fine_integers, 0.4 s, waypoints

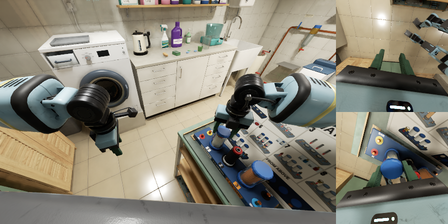R 432 -210 1007, 0 0 -100, -32 -95 0, 55. L 343 197 1015, 0 0 -100, -93 -37 0, 42. Base. Head 3 45. Camera 150 4 1395, 71 4 -71, 5 -100 0
43178,-21050,100654,30968,-5157,-22,5501,34286,19729,101464,-25969,17668,-28,4183,0,0,0,524,7844

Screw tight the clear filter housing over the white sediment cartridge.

43185,-21042,100753,30692,-6576,-26,4638,34280,19755,101468,-25967,17668,-37,4183,9,9,-2,520,7842
